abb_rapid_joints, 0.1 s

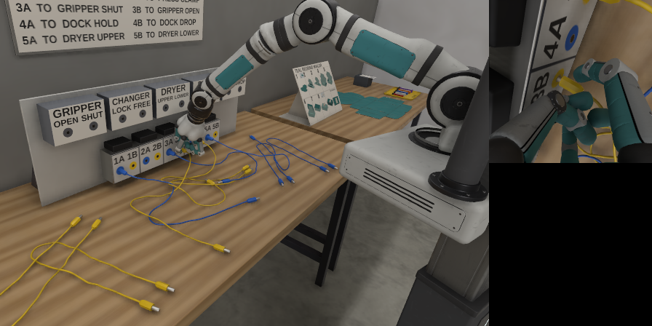R joints -25 65 68 -24 22 -118, 775 293 72, 46 5 -88, -85 31 -43, 36, tips 0 29 99, 20 -8 145, 16 22 108, -15 17 145, 14 5 118. Torso joints 784. Base. Camera -252 791 593, 71 -54 -45, -57 -82 9
MoveAbsJ [-25.0,65.0,68.3,-23.7,21.6,-117.7], vmax, fine, tool0;
g_MoveTo 35.9;
Set_thumb [0.0,28.5,98.8];
Set_index [19.9,-8.2,144.8];
Set_middle [15.7,22.1,108.1];
Set_ring [-14.7,16.8,145.4];
Set_little [14.4,4.7,118.4];
Set_torso [784.1];
Set_base [0.0,0.0,0.0];

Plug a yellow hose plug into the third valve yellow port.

g_MoveTo 34.4;
Set_thumb [0.0,27.9,100.4];
Set_index [19.3,-6.3,146.1];
Set_middle [15.6,22.2,108.2];
Set_ring [-12.1,16.4,146.8];
Set_little [15.6,5.4,116.4];
Set_base [0.0,0.1,0.0];
